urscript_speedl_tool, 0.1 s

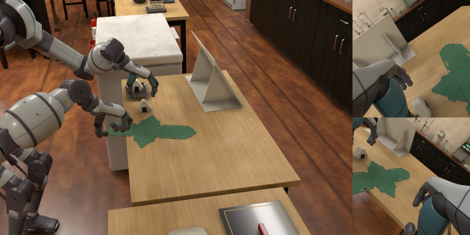R -252 781 1164, 0 100 0, 92 0 38, 26, tips 24 26 133, 25 91 135, 8 54 93. L -182 818 1562, 0 100 0, -98 0 -17, 80, tips 21 -8 154, 30 -108 155, 6 -108 155. Base. Camera 1674, -1 52 85, 100 3 0

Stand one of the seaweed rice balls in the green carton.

speedl(in_tool([0.000, 0.000, 0.000, 0.00, 0.00, 0.00]), a=5) # right
rq_move(199) # right
set_thumb([0.000, 0.000, 0.000]) # right
set_index([0.000, 0.000, 0.000]) # right
set_middle([0.000, 0.000, 0.000]) # right
speedl(in_tool([-0.017, -0.010, 0.001, 0.03, 0.00, -0.14]), a=5) # left
rq_move(75) # left
set_thumb([0.000, 0.000, 0.000]) # left
set_index([0.000, 0.000, 0.000]) # left
set_middle([0.000, 0.000, 0.000]) # left
set_base([0.000, 0.000, 0.00])
